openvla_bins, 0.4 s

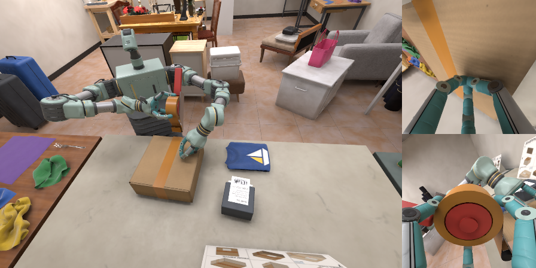R -129 -121 841, 98 9 -18, -4 96 29, 100, tips 0 -58 147, 51 28 147, -51 26 146. L -79 97 821, -56 70 44, 77 24 59, 0, tips 0 2 144, 4 -6 147, -6 -6 147. Base. Camera 1561, -7 -70 -71

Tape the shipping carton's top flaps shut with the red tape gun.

124 129 119 128 128 128 152 128 128 128 128 128 128 128 128 128 128 123 122 126 129 129 71 128 128 128 128 128 128 128 128 128 128 128 128
